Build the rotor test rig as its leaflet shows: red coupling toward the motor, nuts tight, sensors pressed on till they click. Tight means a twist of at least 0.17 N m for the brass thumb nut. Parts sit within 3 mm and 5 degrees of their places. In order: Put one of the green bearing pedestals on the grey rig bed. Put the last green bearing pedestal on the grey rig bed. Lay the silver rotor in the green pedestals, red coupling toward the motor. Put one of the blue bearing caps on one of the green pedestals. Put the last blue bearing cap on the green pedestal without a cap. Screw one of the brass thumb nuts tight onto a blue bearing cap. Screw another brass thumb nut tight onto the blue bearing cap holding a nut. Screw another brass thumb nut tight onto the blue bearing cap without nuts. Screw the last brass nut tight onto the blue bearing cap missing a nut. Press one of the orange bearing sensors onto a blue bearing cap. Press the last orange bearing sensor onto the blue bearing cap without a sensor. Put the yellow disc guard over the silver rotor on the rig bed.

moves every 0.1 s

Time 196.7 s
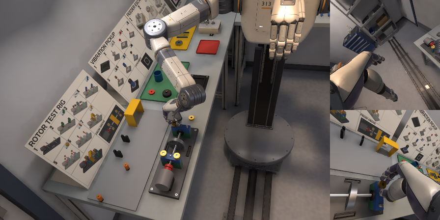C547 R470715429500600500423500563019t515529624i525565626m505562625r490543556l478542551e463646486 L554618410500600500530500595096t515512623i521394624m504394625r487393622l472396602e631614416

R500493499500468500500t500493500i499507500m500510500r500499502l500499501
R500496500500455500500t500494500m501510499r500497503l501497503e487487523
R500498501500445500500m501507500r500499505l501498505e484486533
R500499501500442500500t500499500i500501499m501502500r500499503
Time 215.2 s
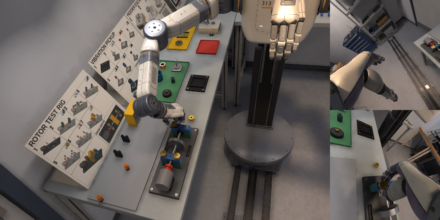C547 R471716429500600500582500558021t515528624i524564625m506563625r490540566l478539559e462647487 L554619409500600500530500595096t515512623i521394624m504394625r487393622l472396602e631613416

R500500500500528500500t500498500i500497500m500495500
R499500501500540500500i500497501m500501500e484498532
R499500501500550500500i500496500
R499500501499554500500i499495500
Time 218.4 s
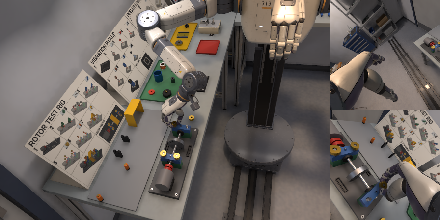C547 R470716429500600500400500494014t515531624i524558625m510562626r490543556l478541551e456643499 L554619409500600500530500595096t515512623i521394624m504394625r487393622l472396602e631613416

R501500501500526500500i496483493
R501500501500527499500
R502499502501527499500t507534484
R502500502501527499500e509504483
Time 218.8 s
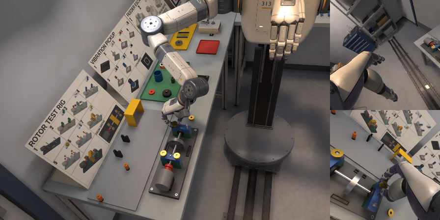C547 R470716429500600500405500530014t512531624i524557625m511562626r490543556l478541551e459646492 L554619409500600500530500595096t515512623i521394624m504394625r487393622l472396602e631613416

R502500502501525499500t509534485m494478489
R502499502500516500500
hold
hold
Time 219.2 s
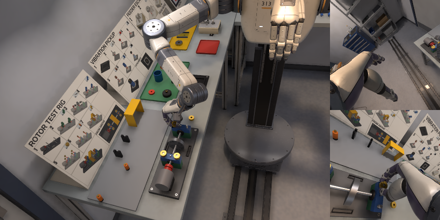C547 R470716429499600500415499552014t513531624i524557625m508562626r490543556l478541551e462647488 L554619409500600500530500595096t515512623i521394624m504394625r487393622l472396602e631613416

Rt509534484i496484493
hold
R502499501500499499500t504518494i498492497m498488495
R502497501500498499500t499500500i500499500m500500501
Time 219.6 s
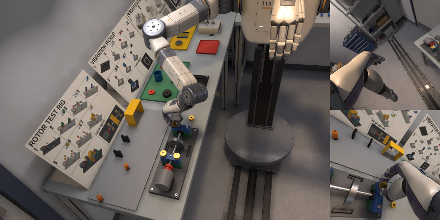C547 R470716429499600500414499552015t514530624i524558625m508562626r490543556l478541551e462647488 L554619409500600500530500595096t515512623i521394624m504394625r487393622l472396602e631613416

R502495501500492499500t499498500i500502500m500502500
R502493501500482499500t499496500i500504500m501504500
R501493501500469499500t500491499i500511499m500509498r500499502l500499501e490489518
R501495500500455500500t501492500i500511499m499508499r500498506l500498505e486488528
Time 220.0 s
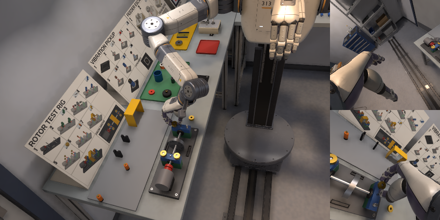C547 R470714429500600500405500531025t514525624i525564625m509567626r490542556l478541551e459644492 L554618409500600500530500595096t515512623i521394624m504394625r487393622l472396602e631613416

R500497500500447500500t501497500i499508499m498504499r500498506l500499504e483490538
R500500500500444500500i499502501r500499502l500499503
R499500500499444499500i499499501m499499500r500500504l501499504e484495549
R500500500499443499500t500501500r500500504l501499504
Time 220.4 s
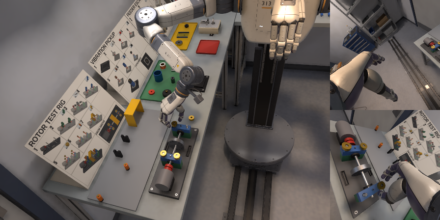C547 R470714429500600501409500458034t515522624i524571626m507571625r490540562l478539556e453641508 L554619410500600500530500595096t515512623i521394624m504394625r487393622l472396602e631613416

R500499501499444500500r500500504
R500500501499445500500r500500502
R500500500499449500500l500500501e497494534 Le500500500
R499500499499455499500
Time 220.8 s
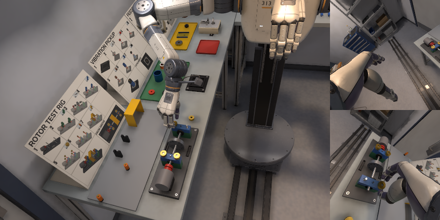C547 R471714429499600501462501407033t515522624i524570626m507571625r490540566l479539559e450640526 L554618410500600500530500595096t515512623i521394624m504394625r487393622l472396602e631613416

R500499499499461499500
R499500500500464499500
R499500499499466500500
R498501499499468500500
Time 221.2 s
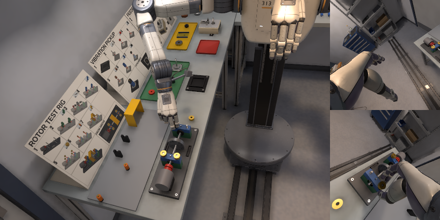C547 R471714429500600501513501401033t515522624i524570626m507571625r490540566l479539560e450639529 L554618410500600500530500595096t515512623i521394624m504394625r487393622l472396602e631613416

R499502499499468500500
R499503499500466500500e500510489 Le500500500
R500505500500463500500
R501504500500471499500
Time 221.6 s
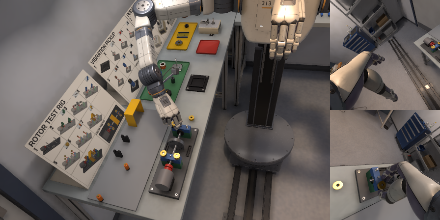C547 R470715429499600501556501417033t515522624i524570626m507571625r490540566l479539560e451642525 L554618410500600500530500595096t515512623i521394624m504394625r487393622l472396602e631613416

hold
R501501500500496500500
hold
Ri501501500
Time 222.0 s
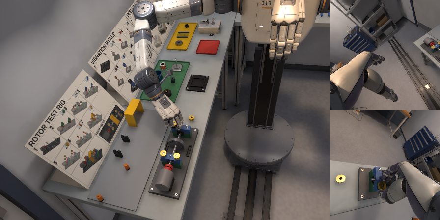C547 R470716429500600500566500425033t515522624i523570626m507571625r490540566l479539560e451643522 L554618410500600500530500595096t515512623i521394624m504394625r487393622l472396602e631613416

Rt500504501i501495500m500495500
R500502501
R501502501500501500500t500504500i500494500m500495500
R500502501500502500500t500506500i500494500m500495500
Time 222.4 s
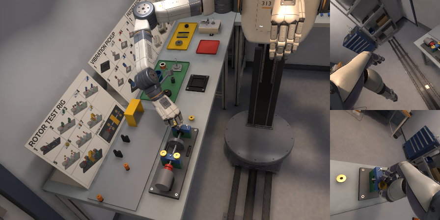C547 R470716429500600500566500425024t515526625i524565626m507566625r490540566l479539560e451643523 L554619409500600500530500595096t515512623i521394624m504394625r487393622l472396602e631613416

R500501500500504500500t500506500i500494500m500495500
R500501500500508500500t501500500i500494500m500494500
R500500500500513500500t501503499i499497499m500498499
R499501500500519500500t502519495i498492497m499493497r500500498l500501499
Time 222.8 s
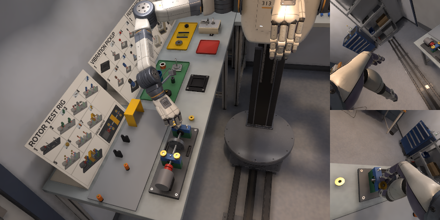C547 R471716429500600500558500418019t514527625i524560626m507562626r490540566l479539560e451643524 L554618409500600500530500595096t515512623i521394624m504394625r487393622l472396602e631613416

R499501501500524500500t504533488i497486495m499488494r500500497l501500497
R499500500500527500500t506538483i497482493m499484492l501500497
R499500500500528500500t506535484r500500497l501501497
R499500499500527500500t506533485m499481491r500500497l501501497
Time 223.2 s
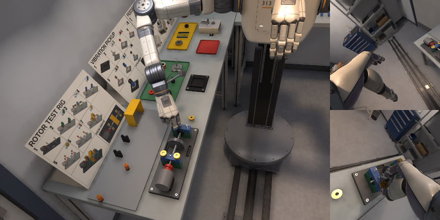C547 R471716429500600500527500404014t513532624i525559625m507563626r490540563l479539556e450642528 L554618410500600500530500595096t515512623i521394624m504394625r487393622l472396602e631613416

R499500499500527500500t507534484i496483492m498479490e499497501
R498500499500528500500t509535484i496484493m498479490r500500497l500500498
R497500499500526500500l500500498
R498500499500519500500r500501497l500500498
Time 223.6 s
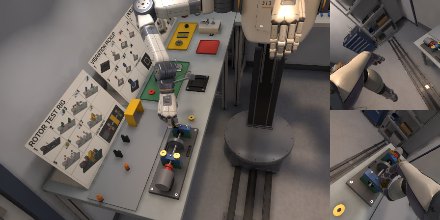C547 R471717429501600500491500400012t510533624i525557625m504562625r490540559l479540553e450641529 L554618410500600500530500595096t515512623i521394624m504394625r487393622l472396602e631613416

R498500499500513501500
R498500499500510501500
R498500499500510500500t513535484i495484493r499501499l500501499
R498499499500510500500
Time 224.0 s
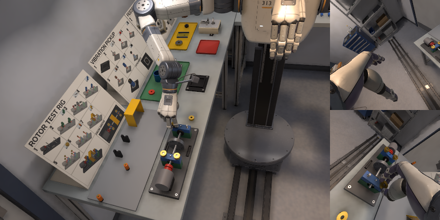C547 R471717429500600499475500403011t508533623i525557625m504562625r490541557l479540552e450642528 L554618410500600500530500595096t515512623i521394624m504394625r487393622l472396602e631613416

R498499499500510500500t515535483r500501499
R497500500501510500500
R497500500501510500500
R497500500501510500500
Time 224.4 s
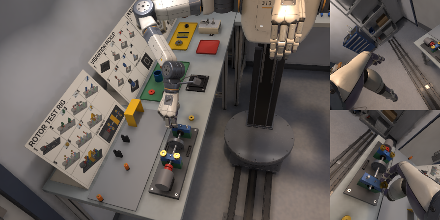C547 R471716429500600500463500407012t509533623i524557625m504562625r490542556l479541551e450642526 L554618410500600500530500595096t515512623i521394624m504394625r487393622l472396602e631613416

R497500500500510501500t516535483r499501499l500501499e500498494
R499500500500499500500
hold
R499500500t517535483i496483492
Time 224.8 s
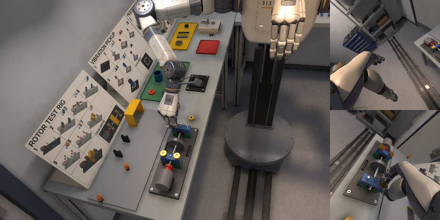C547 R471717429500600499462499408012t509533624i524558625m504562625r490543556l478542551e450642526 L554618410500600500530500595096t515512623i521394624m504394625r487393622l472396602e631613416

hold
hold
Rt513529488i497485494m501484492
Rt505512497i499494498m501494498
Rt499499500i500501500m500501500
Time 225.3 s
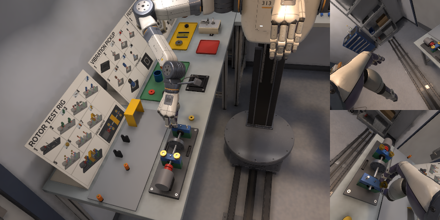C547 R471716429500600499462500408013t511532624i526557625m505562625r490543556l478542551e450642526 L554618410500600500530500595096t515512623i521394624m504394625r487393622l472396602e631613416

Rt499497500i500503500m499503500
Rt500496500i500505500m499504500
Rt503487500i499515500m500513500r500499502l500499501
Rt505489500i498516500m502510500r500498506l501498505
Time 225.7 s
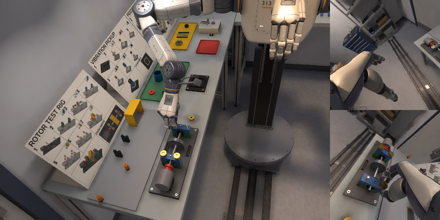C547 R471716429500600500462500408026t510526624i525565625m504569626r490542556l478542551e450642526 L554619409500600500530500595096t515512623i521394624m504394625r487393622l472396602e631613416

Rt504493500i498510500m502505500r500499505l500498504
Rt502499500i499502500r500499503l501499506
Rt501501500r501498503
Rr500498503l501499504
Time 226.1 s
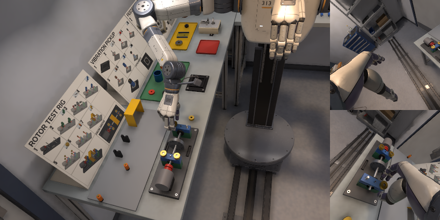C547 R471717429500600500461500408040t514519624i523574625m506574626r490540562l479540557e450642525 L554618410500600500530500595096t515512623i521394624m504394625r487393622l472396602e631613416

Rr500499503l500500502
R500498500l500500501
R500490500r500501501
R500479500r500501501
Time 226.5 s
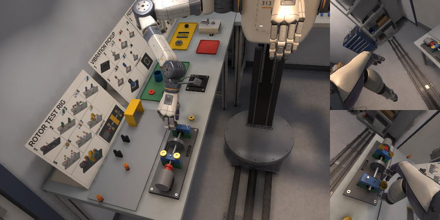C547 R471715429500600500461500408039t514520624i523574625m506574626r490539565l478539559e450641526 L554618409500600500530500595096t515512623i521394624m504394625r487393622l472396602e631613416

R500468501500499500500r500501501
R502464502500497500500
R506475507500485500500r500500501
R511493514500472500500
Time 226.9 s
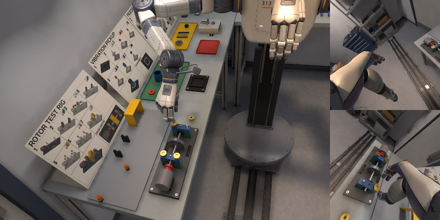C547 R472703430500600500469500405039t514520624i524574625m506574626r490540566l479539559e450639530 L554618410500600500530500595096t515512623i521394624m504394625r487393622l472396602e631613416

R514513519500464500500
R515526520500460500500
R515533520500460500500
R515534519500460500500
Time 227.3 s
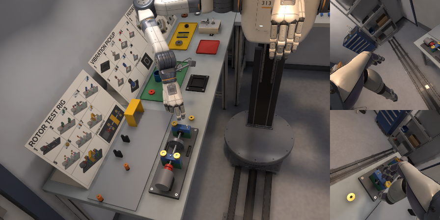C547 R478711438500600500521500402039t514520624i524574625m506574626r490540566l479539559e451641537 L554618410500600500530500595096t515512623i521394624m504394625r487393622l472396602e631613416

R515534519500461500500
R515533519500461500500
R514529517500465500500
R513525515500468500500
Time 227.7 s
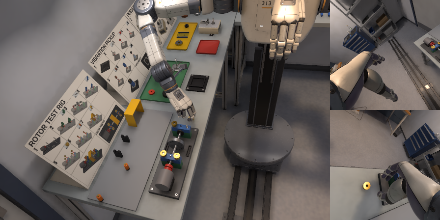C547 R484724445500600500567500426039t514520624i524574625m506574626r490540566l479539559e450644535 L554618410500600500530500595096t515512623i521394624m504394625r487393622l472396602e631613416

R510518511500476500500e500505486
R506513508500484500500e500502490
R503507504500492500500
hold
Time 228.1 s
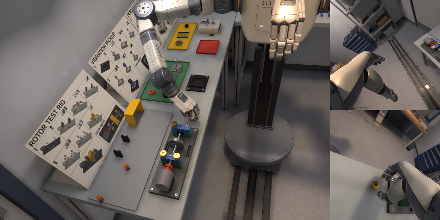C547 R487729448500600500583500445039t514520624i524574625m506574626r490540566l479539559e450645531 L554619409500600500530500595096t515512623i521394624m504394625r487393622l472396602e631613416

hold
hold
R502506505500499500500
R504513510
R504516509
